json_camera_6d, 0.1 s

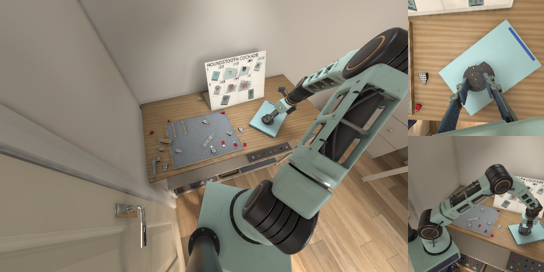R 413 -114 847, -11 35 93, 85 -46 27, 41. Base. Camera 730, 0 -52 -86
{"arm": {"position": [0.413, -0.114, 0.847], "rotation": [-0.518, -0.819, 0.248, 0.849, -0.455, 0.269], "gripper": 0.041}, "base": [0.000, 0.000, 0.000]}

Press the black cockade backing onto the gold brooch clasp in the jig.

{"arm": {"position": [0.413, -0.110, 0.851], "rotation": [-0.518, -0.819, 0.248, 0.849, -0.455, 0.269], "gripper": 0.032}, "base": [0.000, 0.000, 0.000]}
